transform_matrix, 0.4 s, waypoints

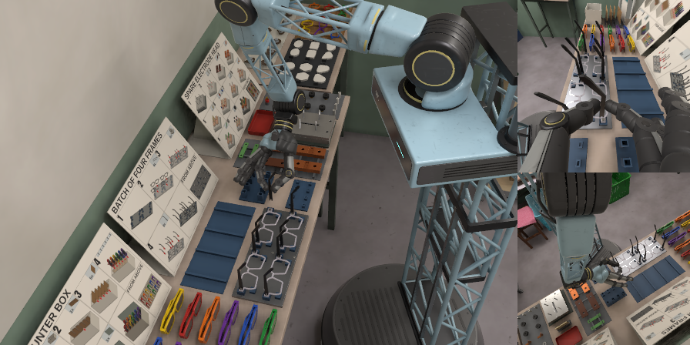R 454 -171 132, 35 75 -57, 91 -42 -1, 4, tips 0 -17 175, 30 100 174, 0 11 178, -30 99 174. Camera 528 1028 1390, -2 -71 -71, -99 10 -7
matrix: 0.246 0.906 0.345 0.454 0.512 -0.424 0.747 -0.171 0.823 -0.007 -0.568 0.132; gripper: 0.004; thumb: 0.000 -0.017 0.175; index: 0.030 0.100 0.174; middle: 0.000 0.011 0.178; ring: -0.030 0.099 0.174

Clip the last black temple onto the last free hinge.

matrix: 0.247 0.906 0.343 0.456 0.512 -0.422 0.748 -0.166 0.823 -0.009 -0.569 0.111; gripper: 0.000; thumb: 0.000 -0.013 0.174; middle: 0.000 0.004 0.175; ring: -0.030 0.100 0.174
